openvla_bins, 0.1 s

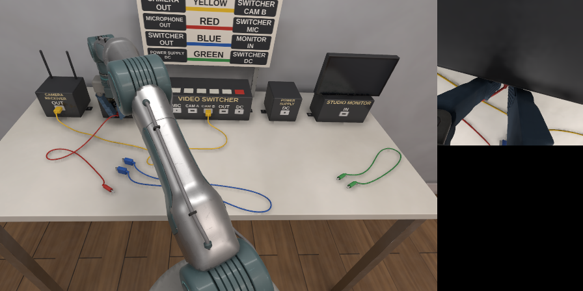R -363 -115 970, -5 73 68, 100 1 6, 15. Base. Camera 637, 5 -73 -68

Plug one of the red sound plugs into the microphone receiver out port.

128 128 128 128 128 128 4 128 128 128
